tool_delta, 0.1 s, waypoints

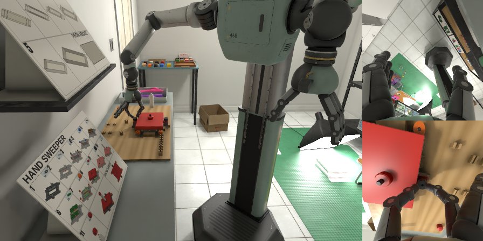R -257 512 1215, 0 100 0, -95 0 -30, 13, tips 0 -17 146, 23 103 129, 0 14 147, -23 101 131. L 295 242 515, 0 100 0, -72 0 69, 126, tips 0 76 145, 23 -74 147, 0 -74 147, -23 -74 147. Base. Camera 1400, 0 41 91, 100 0 0

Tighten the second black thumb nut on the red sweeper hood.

R499500500500500444501t500500499i500500500m500500500r500502498 L499500500500500500500 B500500500
